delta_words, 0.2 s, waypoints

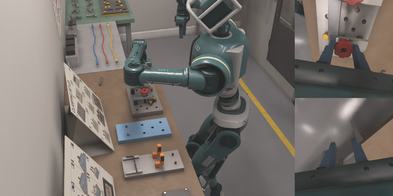R 173 881 1852, 0 100 0, -41 0 -91, 35. L -65 1005 1567, 0 100 0, -100 0 -8, 41. Base. Camera 1108, -2 58 81, 100 3 0

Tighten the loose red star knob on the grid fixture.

R left 1 down 1 away 1 tipaway 0 L right 2 down 2 away 4 cw 30 close 11 B500500500
